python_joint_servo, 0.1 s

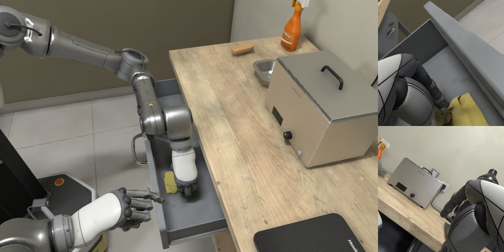R joints 74 46 -72 91 -127 8 -147, 689 66 958, 38 55 -74, 43 61 67, 43, tips 12 10 134, 16 91 136, 7 48 80, -11 43 71. L joints 33 49 -37 102 60 -61 -2, 655 252 743, -1 1 -100, -71 71 2, 0, tips 16 -35 134, 19 -49 134, 7 -47 74, -11 -43 65. Torso joints 636. Camera 906 -113 1494, -36 59 -72, 85 52 0
right.servo_j([1.284, 0.808, -1.248, 1.596, -2.225, 0.133, -2.568])
right.gripper.move(0.043)
right.move_thumb(0.012, 0.010, 0.134)
right.move_index(0.016, 0.091, 0.136)
right.move_middle(0.007, 0.048, 0.080)
right.move_ring(-0.011, 0.043, 0.071)
left.servo_j([0.578, 0.861, -0.648, 1.788, 1.051, -1.061, -0.033])
left.gripper.move(0.000)
left.move_thumb(0.016, -0.035, 0.134)
left.move_index(0.019, -0.049, 0.134)
left.move_middle(0.007, -0.047, 0.074)
left.move_ring(-0.011, -0.043, 0.065)
torso.move(0.636)

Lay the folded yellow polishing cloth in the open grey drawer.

right.servo_j([1.287, 0.808, -1.252, 1.593, -2.223, 0.131, -2.567])
right.move_thumb(0.013, 0.010, 0.134)
right.move_index(0.017, 0.091, 0.136)
right.move_middle(0.007, 0.047, 0.080)
right.move_ring(-0.011, 0.044, 0.071)
left.servo_j([0.572, 0.857, -0.649, 1.782, 1.051, -1.051, -0.039])
left.move_thumb(0.021, -0.075, 0.115)
left.move_index(0.027, -0.015, 0.110)
left.move_middle(0.007, -0.047, 0.071)
left.move_ring(-0.011, -0.044, 0.062)
